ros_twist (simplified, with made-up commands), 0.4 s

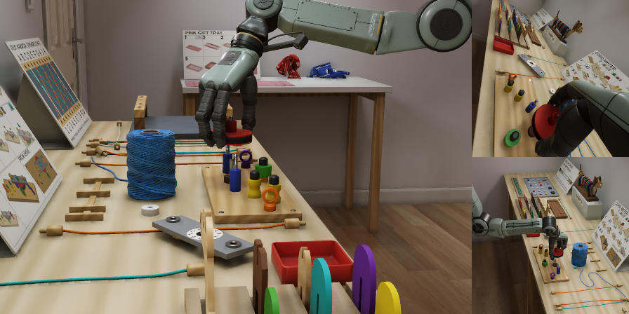R 611 66 108, 0 0 -100, 56 83 0, 73, tips 19 9 149, 31 100 150, 8 102 150, -13 52 68. Camera 514 1229 318, 7 -97 -21, -100 -8 1

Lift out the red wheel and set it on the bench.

twist: {linear: {x: -0.001, y: 0.004, z: 0.005}, angular: {x: 0.00, y: 0.00, z: 0.00}}
gripper: {position: 0.058}
thumb: {thumb_x: 0.002, thumb_y: -0.003, thumb_z: 0.000}
index: {index_x: 0.000, index_y: 0.000, index_z: 0.000}
middle: {middle_x: 0.000, middle_y: 0.000, middle_z: 0.000}
ring: {ring_x: 0.000, ring_y: 0.000, ring_z: 0.000}
